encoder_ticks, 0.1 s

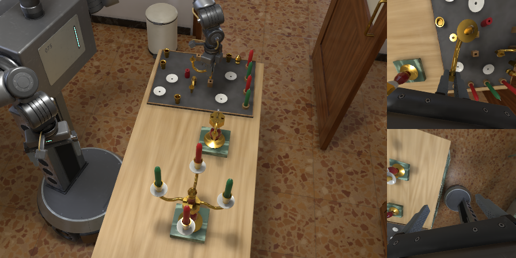R joints 153 53 -125 134 -80 37 -152, 360 -359 1240, 0 0 -100, -72 -70 0, 110. L joints 106 43 -120 92 -70 10 -46, 553 376 1026, 2 0 -100, 7 100 0, 13. Torso joints 826. Base. Camera 951 -783 2200, -23 57 -79, 91 41 4
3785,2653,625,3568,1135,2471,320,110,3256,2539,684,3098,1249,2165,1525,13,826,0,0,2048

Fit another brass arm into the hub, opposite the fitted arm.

3786,2653,626,3567,1134,2473,319,110,3267,2492,669,3070,1263,2193,1431,0,826,0,0,2048
